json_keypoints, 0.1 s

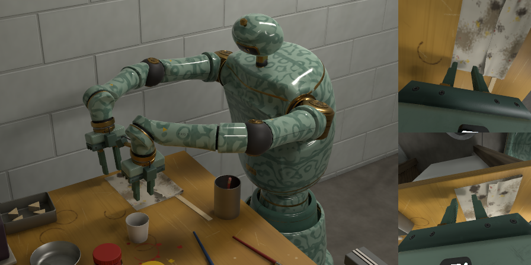R 671 -12 933, -1 26 -97, -100 -6 0, 33. L 649 152 932, -2 -12 -99, -100 -7 3, 33. Camera 1240 1417 1887, -46 -75 -48, -85 52 0
{"right": {"points": [672.2, -43.0, 1048.5, 697.2, -10.7, 932.6, 644.0, -13.9, 932.4]}, "left": {"points": [651.5, 167.1, 1051.3, 622.4, 150.4, 933.0, 675.7, 154.2, 931.4]}}

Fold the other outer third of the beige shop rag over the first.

{"right": {"points": [672.2, -42.7, 1049.0, 697.2, -10.4, 933.1, 644.0, -13.6, 933.0]}, "left": {"points": [660.1, 166.0, 1049.1, 633.6, 149.3, 930.2, 686.9, 153.1, 929.8]}}
